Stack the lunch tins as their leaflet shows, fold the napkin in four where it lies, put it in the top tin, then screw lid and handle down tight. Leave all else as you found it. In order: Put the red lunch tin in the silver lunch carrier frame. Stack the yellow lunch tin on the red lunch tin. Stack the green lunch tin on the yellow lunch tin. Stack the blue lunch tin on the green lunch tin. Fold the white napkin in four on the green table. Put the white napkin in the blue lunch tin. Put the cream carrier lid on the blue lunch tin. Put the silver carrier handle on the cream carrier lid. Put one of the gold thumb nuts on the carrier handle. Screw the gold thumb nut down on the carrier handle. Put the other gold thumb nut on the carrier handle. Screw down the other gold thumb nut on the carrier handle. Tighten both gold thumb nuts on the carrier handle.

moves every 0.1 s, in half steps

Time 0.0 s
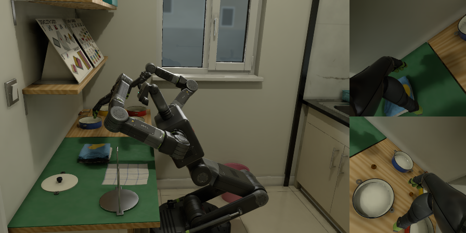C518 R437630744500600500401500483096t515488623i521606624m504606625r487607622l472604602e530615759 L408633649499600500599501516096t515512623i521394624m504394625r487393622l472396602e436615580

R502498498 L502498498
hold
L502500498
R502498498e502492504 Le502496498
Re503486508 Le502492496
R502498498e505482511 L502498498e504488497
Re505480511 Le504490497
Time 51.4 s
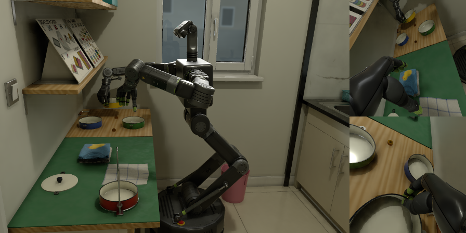C518 R385650764510598518474520406000t516542624i521553626m504552624r488546621l472550610e457589798 L451602593500600501549501413096t515512623i521394624m504394625r487393622l472396602e531576550

B501536499
B501542499
B501547499
R502496498 B501551499
B501556499
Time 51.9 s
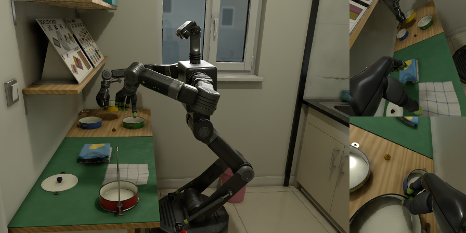C518 R388650740510598518474520406000t516542624i521553626m504552624r488546621l472550610e460589775 L453602569500600501549501413096t515512623i521394624m504394625r487393622l472396602e534576527

B501559499
B501563499
B501567499
B501568499
B502570499
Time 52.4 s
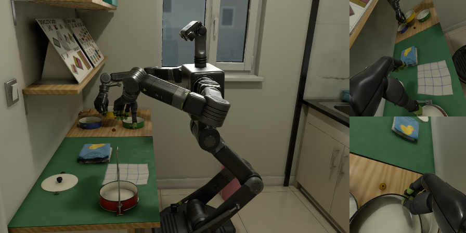C518 R393650707510598519473521406000t516542624i521553626m504552624r488546621l472550610e465589742 L458603535500600501549501413096t515512623i521394624m504394625r487393622l472396602e538576494

B502571498
B502571498
B501571498
B501571499
B501568499
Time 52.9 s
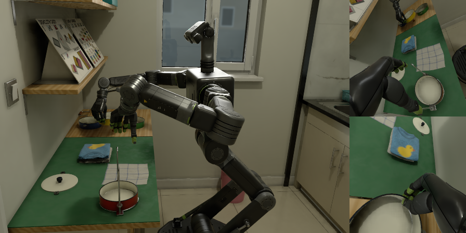C518 R399649671510598519473521406000t516542624i521553626m504552624r488546621l472550610e471589706 L462603498500600501548501412096t515512623i521394624m504394625r487393622l472396602e542576457

Ri497473485 B501567499
B501564499
B501561499
B502557499
B502554498
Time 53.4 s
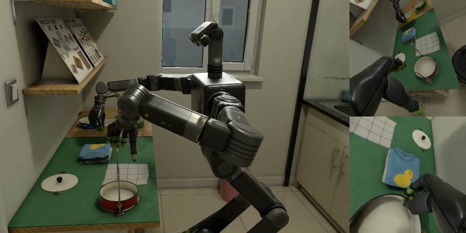C518 R403649638510598519472521406000t516541624i521553626m504552624r488546621l472550610e476589673 L466603465500600501548501412096t515512623i521394624m504394625r487393622l472396602e546576424

B501549499
B500544499
B501538499
B501533499
B501527500
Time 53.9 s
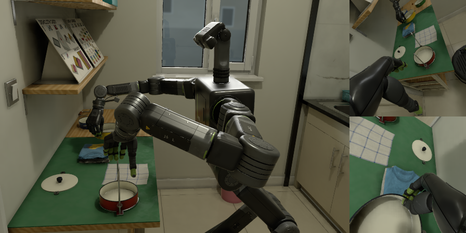C518 R407649616510598519472521406000t516542624i521553626m504552624r488546621l472550610e479589651 L469603443500600501547501412096t515512623i521394624m504394625r487393622l472396602e548576402

B500521500
B500514500
B500508500
hold
hold
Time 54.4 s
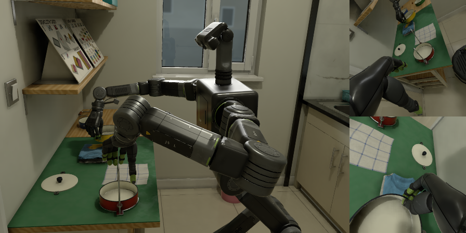C518 R407649609510598519472521406000t516541624i521553626m504552624r488546621l472550610e480589644 L469603437500600501547501412096t515512623i521394624m504394625r487393622l472396602e549576395

hold
hold
hold
R509492495500504500500
R519488492500508500500
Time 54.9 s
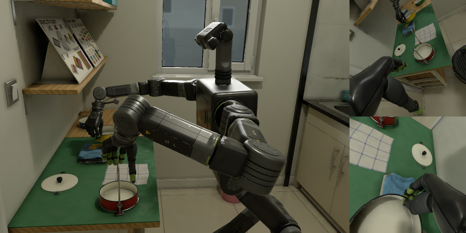C518 R408649609510598518471520406000t516541624i521553626m504552624r488546621l472550610e480589645 L469603437500600501547501412096t515512623i521394624m504394625r487393622l472396602e549576395

R532482488502516500500
R542478483502522500500
R553474476500526500500
R555472474500528500500
R552470472500530500500
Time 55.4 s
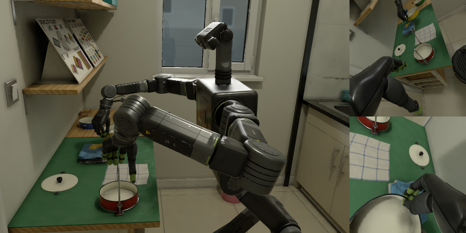C518 R419644604513598516454521414000t516541624i521553626m504552624r488546621l472550610e489586653 L469603437500600501547501412096t515512623i521394624m504394625r487393622l472396602e549576395

R546470471500530500500
R540472471500530500500
R536472468500530500500
R532472466500530498500
R528472467500530498500
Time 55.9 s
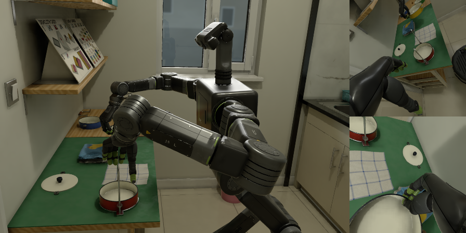C518 R429637596516598512432520429000t516541624i521553626m504552624r488546621l472550610e496583657 L469603437500600501547501412096t515512623i521394624m504394625r487393622l472396602e549576395

R524474465502532500500
R522474464502530500500
R524474465500530500500t502538477i497472484m500492496
R524474467500530500500e491486495
R524474465502530500500
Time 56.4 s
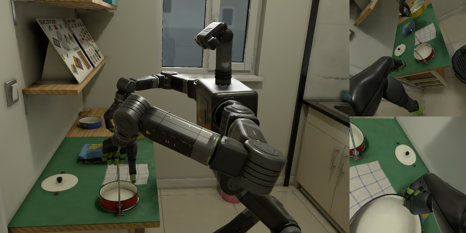C518 R435631587518598508416520450000t515542624i521553626m504552624r488547621l472550610e495581657 L469603437500600501547501412096t515512623i521394624m504394625r487393622l472396602e549576395

R523474462502530500500
R523476462502530500500
R521476462500530500500
R521476460500530500500
R521476458500530500500
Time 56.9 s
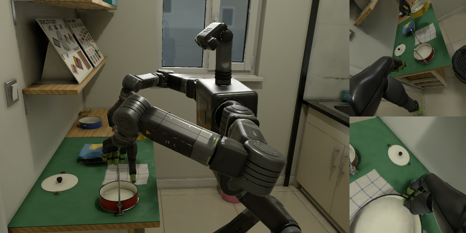C518 R440626578519598504406519472000t515542624i521553626m504552624r488547621l472550610e489579653 L469603437500600501547501412096t515512623i521394624m504394625r487393622l472396602e549577395

R524474455502530498500
R524472451502530498500
R528472439502530500500
R531474427500528500500
R532478419500524500500e437476422
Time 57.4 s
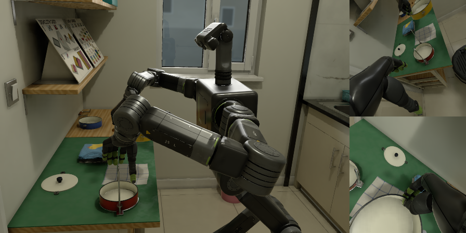C518 R447619562519598500402519500000t515542624i521553626m504552624r488547621l472550610e475575640 L469603437500600501547501412096t515512623i521394624m504394625r487393622l472396602e549577395

R530484415500518500500
R527490413500512500500
R522494414500506498500
R522494422e464480415
R522494432e477462427
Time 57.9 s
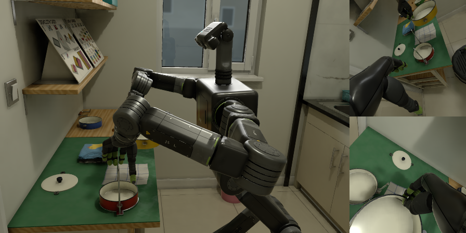C518 R454617540519598499402519510000t515542624i521553626m504552624r488547621l472550610e462571617 L469603437500600501547501412096t515512623i521394624m504394625r487393622l472396602e549576395

R518496450
R510496469
R506498487
hold
hold
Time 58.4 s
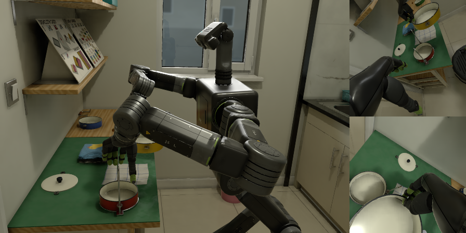C518 R456617532519598498402519510000t515542624i521553626m504552624r488547621l472550610e460567609 L469603437500600501547501412096t515512623i521394624m504394625r487393622l472396602e549576395

hold
R502498502t503537478i497471483r500498499
hold
hold
Rr500499500
